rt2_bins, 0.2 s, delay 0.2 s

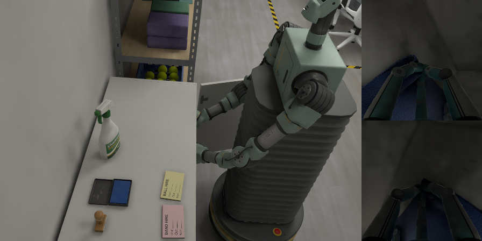R 613 -133 617, 84 4 -54, -54 -4 -84, 4, tips 0 -8 148, 11 3 146, -10 6 146. L 613 69 616, 83 -12 -54, 54 -7 84, 2, tips 0 7 147, 8 2 144, -9 -7 147. Camera 522 1120 1929, -1 -72 -69, -100 -4 6

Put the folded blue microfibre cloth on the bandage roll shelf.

0 128 128 128 128 128 128 215 128 128 128 128 128 128 128 128 128 128 128 128 128 128 128 213 128 128 128 128 128 128 128 128 128
